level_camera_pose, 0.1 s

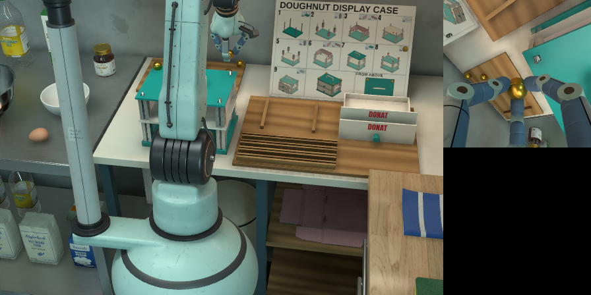R -9 866 1549, 1 97 23, -94 9 -34, 19, tips 0 -18 145, 15 9 145, -15 9 145. Base. Camera 1088, -2 61 79, 100 3 0
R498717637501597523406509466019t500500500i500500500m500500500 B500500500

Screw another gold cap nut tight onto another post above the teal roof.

R498717635500598519413509452005t500509496i486492493m514494493
